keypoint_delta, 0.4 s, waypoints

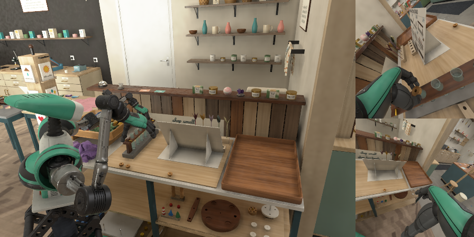R -187 450 878, -12 97 23, 90 1 44, 96, tips 15 -12 123, 21 106 124, 4 106 125, -13 107 122, -28 104 102. L -299 754 1701, 1 100 0, -97 0 25, 19, tips 15 -29 124, 24 -63 125, 6 -63 125, -10 -42 57, -22 -41 52. Base. Camera 924, -2 40 92, 100 5 0

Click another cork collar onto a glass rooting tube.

R500500500t500500500i500500500m500500500r500500500 L500503500514500496484500504t501490497i499504499m500504499r500500499l500500500 B500500500
